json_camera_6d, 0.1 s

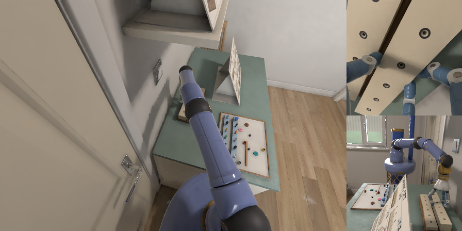R 92 -106 987, 11 47 87, -94 -24 24, 42, tips 0 -41 146, 14 18 142, -14 18 142. Base. Camera 781, 0 -60 -80
{"arm": {"position": [0.092, -0.106, 0.987], "rotation": [-0.323, 0.848, -0.419, -0.940, -0.238, 0.243], "gripper": 0.042, "thumb": [0.000, -0.041, 0.146], "index": [0.014, 0.018, 0.142], "middle": [-0.014, 0.018, 0.142]}, "base": [0.000, 0.000, 0.000]}

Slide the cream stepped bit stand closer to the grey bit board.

{"arm": {"position": [0.096, -0.100, 0.980], "rotation": [-0.343, 0.843, -0.416, -0.933, -0.254, 0.254], "gripper": 0.027, "thumb": [0.000, -0.007, 0.134], "index": [0.008, -0.005, 0.134], "middle": [-0.008, -0.006, 0.134]}, "base": [0.000, 0.000, 0.000]}
